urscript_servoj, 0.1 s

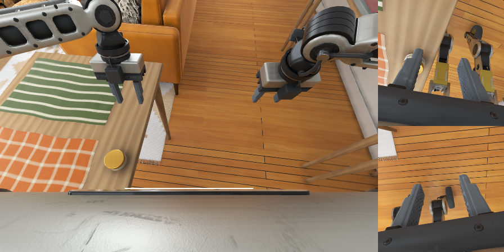R joints 83 60 -96 126 -110 78 -112, 382 -215 151, 17 0 -99, 1 -100 0, 50. L joints 75 42 -86 101 91 -94 58, 387 168 140, -26 1 -96, -3 -100 0, 50. Torso joints 451. Base. Head 0 63. Camera 106 0 523, 45 0 -89, 0 -100 0
servoj([1.4454, 1.0454, -1.6824, 2.1983, -1.9154, 1.3635, -1.9524]) # right
rq_move(138) # right
servoj([1.3106, 0.7252, -1.5032, 1.7682, 1.5842, -1.6448, 1.0091]) # left
rq_move(140) # left
set_torso([0.451])
set_base([0.000, 0.000, 0.0000])
set_head([0.0001, 1.1004])

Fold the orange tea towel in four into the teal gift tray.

servoj([1.4456, 1.0457, -1.6825, 2.2005, -1.9169, 1.3639, -1.9504]) # right
servoj([1.3106, 0.7267, -1.5031, 1.7708, 1.5834, -1.6440, 1.0099]) # left
set_base([0.004, 0.000, 0.0029])
set_head([0.0022, 1.0992])
